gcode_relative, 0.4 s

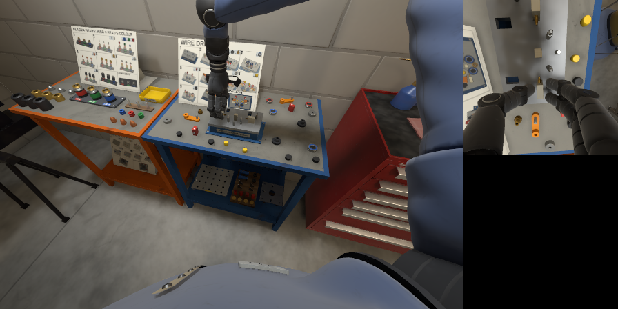R 738 -3 89, -3 1 -100, -90 43 4, 19, tips 0 -23 177, 15 18 178, -15 20 178. Base. Camera 133 -9 536, 63 -4 -77, -7 -100 0

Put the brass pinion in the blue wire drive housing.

G91 G1 X0.3 Y0.0 Z3.5 A0.0 B0.0 C0.0 S22.0
